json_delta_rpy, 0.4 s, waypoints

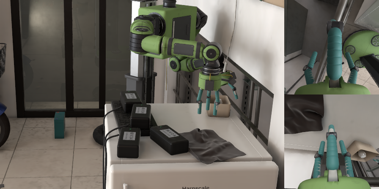R 515 -372 927, -1 0 -100, -100 2 1, 53. L 317 213 777, 48 0 -88, 0 -100 0, 102. Camera 1345 -1821 1513, -59 75 -31, 78 63 3

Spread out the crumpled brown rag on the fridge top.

{"right": {"position": {"x": 30.9, "y": -20.9, "z": -26.5}, "rotation": {"roll": -0.5, "pitch": -0.6, "yaw": -10.8}, "grip": 0.48}, "left": {"position": {"x": -0.1, "y": 0.1, "z": -0.1}}}
